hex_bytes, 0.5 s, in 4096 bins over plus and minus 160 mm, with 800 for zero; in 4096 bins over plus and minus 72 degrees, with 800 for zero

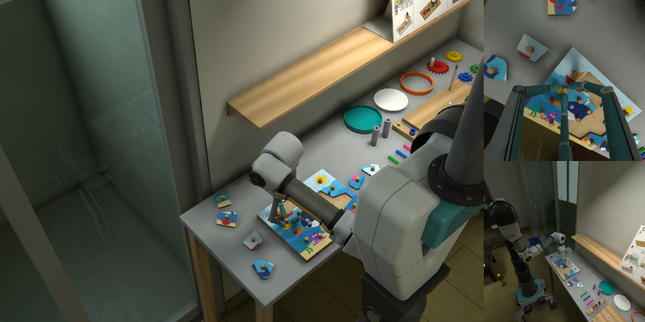R 80 1227 914, 5 100 6, 65 -8 75, 19, tips 0 -15 199, 14 9 199, -14 8 199. Base. Camera 1262, -3 73 68, 100 4 0

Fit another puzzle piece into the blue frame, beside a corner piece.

8C061C707832810609DE18007F980E800800800800800800800800800
